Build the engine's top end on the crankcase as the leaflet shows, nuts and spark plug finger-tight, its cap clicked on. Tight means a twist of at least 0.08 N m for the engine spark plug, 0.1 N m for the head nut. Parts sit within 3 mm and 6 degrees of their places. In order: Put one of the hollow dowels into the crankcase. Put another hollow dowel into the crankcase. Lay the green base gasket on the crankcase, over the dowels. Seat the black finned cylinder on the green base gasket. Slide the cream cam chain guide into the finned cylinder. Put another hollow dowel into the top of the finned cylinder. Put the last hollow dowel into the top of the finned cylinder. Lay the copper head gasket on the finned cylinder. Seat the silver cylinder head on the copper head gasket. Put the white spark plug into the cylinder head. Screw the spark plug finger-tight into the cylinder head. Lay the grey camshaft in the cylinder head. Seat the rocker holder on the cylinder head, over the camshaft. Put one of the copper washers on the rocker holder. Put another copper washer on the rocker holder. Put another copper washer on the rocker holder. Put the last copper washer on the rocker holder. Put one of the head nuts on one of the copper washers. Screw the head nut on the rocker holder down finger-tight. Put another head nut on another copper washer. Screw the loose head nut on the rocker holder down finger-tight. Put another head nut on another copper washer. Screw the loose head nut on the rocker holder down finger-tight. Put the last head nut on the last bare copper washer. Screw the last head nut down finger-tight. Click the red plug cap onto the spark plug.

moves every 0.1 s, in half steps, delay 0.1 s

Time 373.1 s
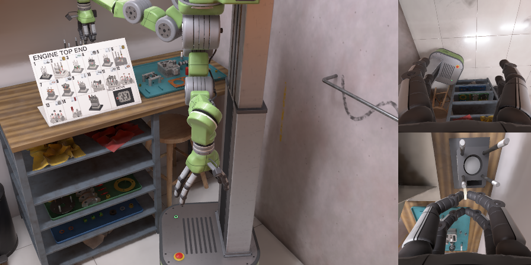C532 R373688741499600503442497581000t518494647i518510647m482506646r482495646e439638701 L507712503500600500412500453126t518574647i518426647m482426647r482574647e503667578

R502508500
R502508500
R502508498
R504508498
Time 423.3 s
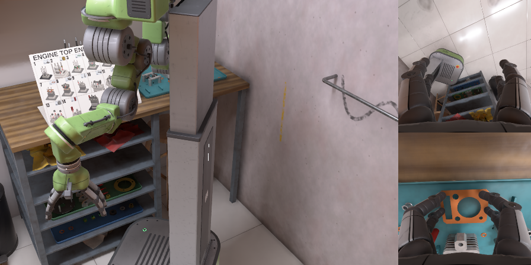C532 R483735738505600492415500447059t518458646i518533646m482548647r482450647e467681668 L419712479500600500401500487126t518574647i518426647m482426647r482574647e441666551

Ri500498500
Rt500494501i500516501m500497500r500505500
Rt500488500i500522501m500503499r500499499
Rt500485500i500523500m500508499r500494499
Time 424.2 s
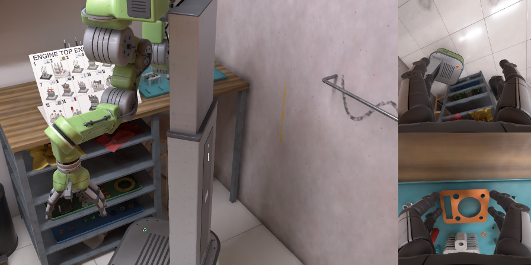C532 R483735738505600492415500447095t518444646i518555647m482556647r482444646e467681668 L419712479500600500401500487126t518574647i518426647m482426647r482574647e441666551

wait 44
R499496498
R499490498
R499482498
R501480497
R501482498
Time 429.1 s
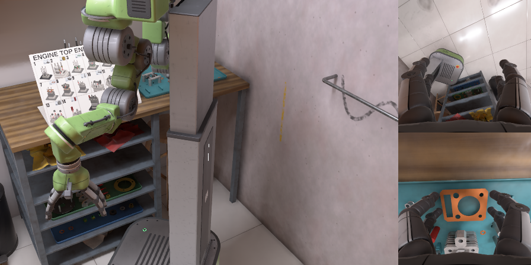C532 R483732738505600492415500447095t518444646i518555647m482556647r482444646e467680668 L419712479500600500401500487126t518574647i518426647m482426647r482574647e441666551

hold
hold
hold
hold
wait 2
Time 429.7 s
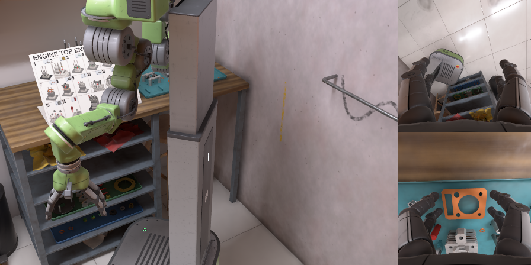C532 R483731738505600492415500447095t518444646i518555647m482556647r482444646e467680668 L419712479500600500401500487126t518574647i518426647m482426647r482574647e441666551

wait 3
R500508500e499492496
R501516502502498499500
R500518500
R499518498
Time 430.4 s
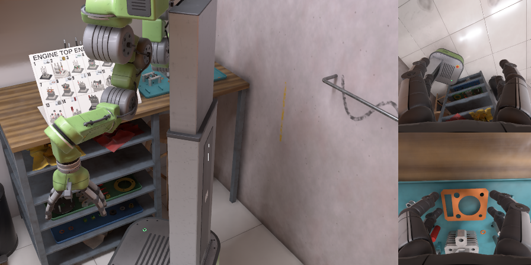C532 R483733738505600492415500447095t518444646i518555647m482556647r482444646e467679667 L419712479500600500401500487126t518574647i518426647m482426647r482574647e441666551

R500512500
R500508500
hold
hold
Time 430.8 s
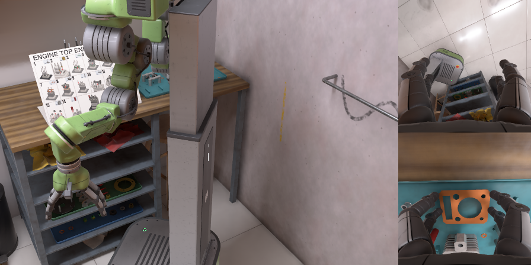C532 R483736738505600493415500447095t518444646i518555647m482556646r482444646e467680667 L419712479500600500401500487126t518574647i518426647m482426647r482574647e441666551

Rm500499500
hold
Rt500507500i500498499r500501500
Rt500513500i500492500
Ri500488500
Ri500489500
Rt500500501i500499500m500499500r500502500
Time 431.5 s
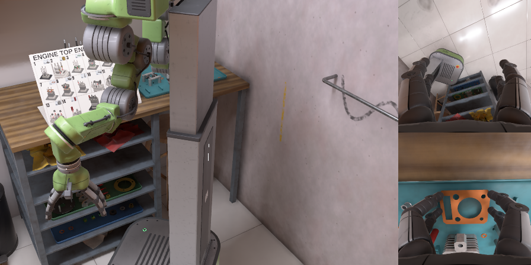C532 R483736738505600493415500447082t518453646i518551646m482556646r482444646e467680667 L419712479500600500401500487126t518574647i518426647m482426647r482574647e441666551

Rt500494501i500496500m500493501r500508501
Rt500498500i500491500m500487501r500514501
Rm500488501
Rt500503499i500491499m500489500r500511500
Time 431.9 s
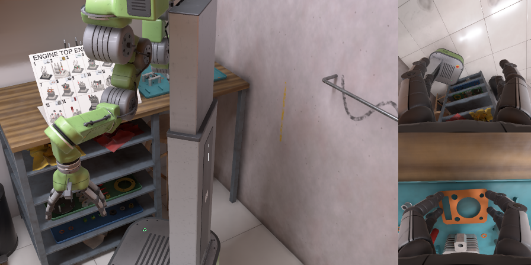C532 R483736738505600493415501447077t518453647i518545647m482553647r482448646e467680667 L419712479500600500401500487126t518574647i518426647m482426647r482574647e441666551

Rt500503500i500490499m500490500r500513500
Rt500503500i500494499m500491500r500513500
R499496498t500504500i500495500m500489500r500514500
R499488498i500495500m500488500r500515500
